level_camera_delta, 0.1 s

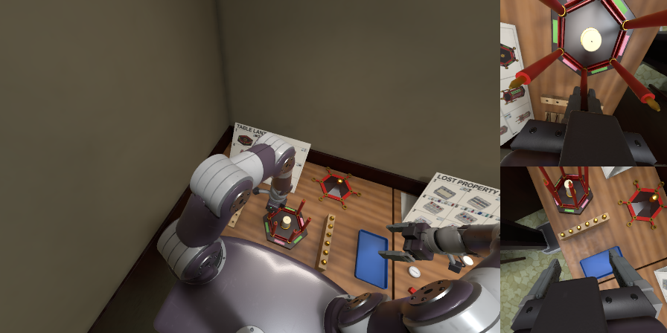R 458 685 184, -33 91 24, 57 0 82, 92. L 96 857 378, -9 100 3, -39 0 -92, 15. Base. Camera 1817, 0 81 58, 100 0 0

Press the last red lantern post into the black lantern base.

R500500500 L499505500500500500485 B500500500
